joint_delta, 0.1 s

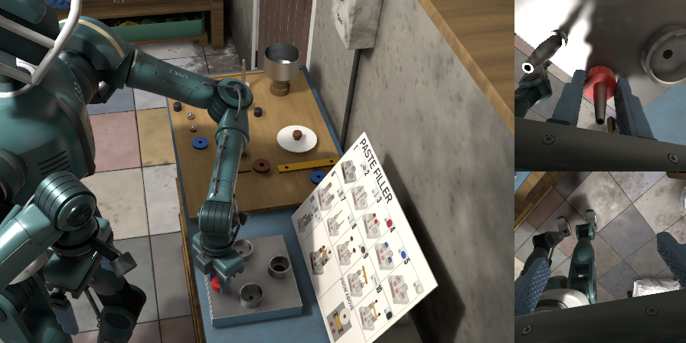R joints 118 70 -83 125 -62 110 -119, 310 -279 389, 0 0 -100, 0 -100 0, 110. L joints 70 17 -93 95 70 -84 138, 407 17 70, 0 2 -100, 85 -52 0, 31. Torso joints 490. Base. Camera 695 -754 1227, -19 68 -71, 95 30 3

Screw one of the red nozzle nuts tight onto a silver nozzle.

R500501500501500500500500 L499500499500499501501469
